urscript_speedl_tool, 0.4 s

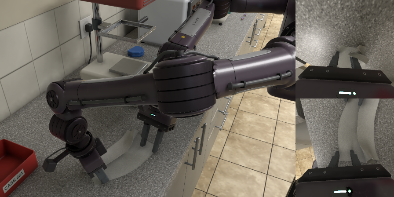R 16 630 655, -22 93 -31, -81 0 58, 35. L -119 629 540, 26 95 16, -52 -1 86, 35. Camera 647, 1 57 82, 100 -2 0

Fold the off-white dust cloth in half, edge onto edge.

speedl(in_tool([-0.006, 0.001, 0.013, 0.00, 0.00, 0.00]), a=5) # right
rq_move(174) # right
speedl(in_tool([0.000, 0.000, 0.004, 0.00, 0.00, 0.00]), a=5) # left
rq_move(174) # left
